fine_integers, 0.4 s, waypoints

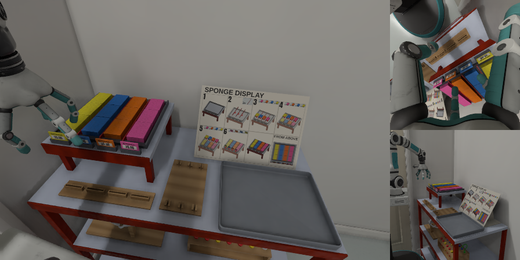R 342 282 295, 5 1 -100, 99 16 5, 108, tips 0 -63 147, 111 -36 131, 36 50 147, -36 50 147, -113 -37 129. Base. Camera 99 -156 596, 76 20 -62, 29 -96 5
34239,28205,29532,20196,23624,615,10807,0,-6263,14685,11114,-3647,13069,3610,4992,14667,-3630,5010,14672,-11287,-3664,12880,0,0,0

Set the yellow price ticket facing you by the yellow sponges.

34247,28220,29525,20197,23625,618,14220,0,-8142,14693,11334,-3707,12847,4733,6484,14682,-4748,6489,14686,-11296,-3658,12872,5,14,-4
